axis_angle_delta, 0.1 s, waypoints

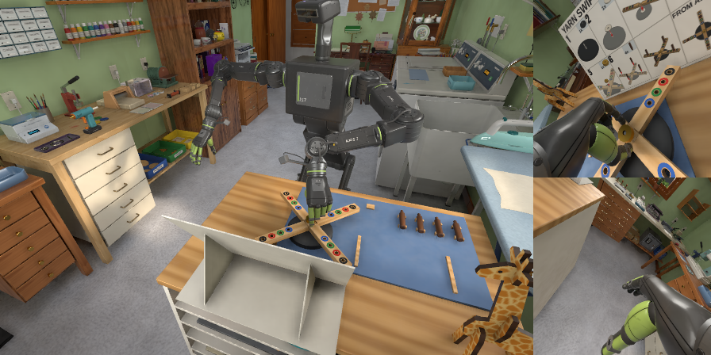R 396 -415 862, 0 0 -100, 100 0 0, 96, tips 15 -12 123, 21 106 124, 4 106 125, -13 107 122, -28 104 102. L 584 228 913, 0 0 -100, -85 -53 0, 21, tips 13 -23 124, 18 -72 126, 7 -44 70, -10 -40 62, -22 -41 56. Base. Camera 1193 464 1503, -69 -46 -56, -54 84 -3

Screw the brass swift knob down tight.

right position: 0.0 0.0 0.0; rotation: -0.81 -0.55 -0.22 0.1; thumb: 0.0 0.0 0.0
left position: 0.0 -0.1 0.1; rotation: -0.33 -0.37 0.87 0.6; gripper: 1.3; thumb: 0.4 -0.7 -0.2; index: -0.3 0.7 -0.2; middle: 0.0 0.0 0.0; ring: 0.0 0.0 -0.1; little: 0.0 0.0 0.0
base: 0.0 0.0 0.0
